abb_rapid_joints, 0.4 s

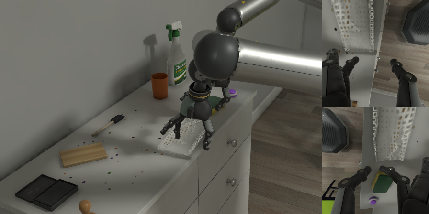R joints 108 9 -110 89 -72 9 157, 571 -9 75, 15 -1 -99, 96 22 15, 18, tips 0 -19 145, 23 102 129, 0 17 146, -23 100 132. L joints 113 42 -115 113 -71 3 162, 528 216 74, 15 0 -99, -99 -5 -15, 79, tips 0 47 151, 23 -89 140, 0 -49 152, -23 -89 139. Torso joints 720. Camera -35 1238 776, 49 -75 -45, -85 -52 -5
T_ROB_R: MoveAbsJ [107.5,8.9,-109.9,88.9,-71.8,8.9,157.2], vmax, fine, tool0;
T_ROB_R: g_MoveTo 18.3;
T_ROB_R: Set_thumb [0.0,-18.7,145.0];
T_ROB_R: Set_index [23.0,102.3,129.0];
T_ROB_R: Set_middle [0.0,17.3,146.2];
T_ROB_R: Set_ring [-23.0,99.9,131.6];
T_ROB_L: MoveAbsJ [112.8,42.4,-115.5,113.0,-71.1,3.2,161.6], vmax, fine, tool0;
T_ROB_L: g_MoveTo 78.6;
T_ROB_L: Set_thumb [0.0,47.4,151.0];
T_ROB_L: Set_index [23.0,-89.0,139.9];
T_ROB_L: Set_middle [0.0,-48.9,151.9];
T_ROB_L: Set_ring [-23.0,-88.9,139.4];
Set_torso [720.1];

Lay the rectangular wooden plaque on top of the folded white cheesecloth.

T_ROB_R: g_MoveTo 18.8;
T_ROB_R: Set_thumb [0.0,-19.3,145.2];
T_ROB_R: Set_index [23.0,102.4,128.9];
T_ROB_R: Set_middle [0.0,17.8,146.4];
T_ROB_R: Set_ring [-23.0,103.3,128.2];
T_ROB_L: g_MoveTo 126.1;
T_ROB_L: Set_thumb [0.0,75.9,144.5];
T_ROB_L: Set_index [23.0,-74.5,146.1];
T_ROB_L: Set_middle [0.0,-73.7,146.1];
T_ROB_L: Set_ring [-23.0,-73.9,146.3];
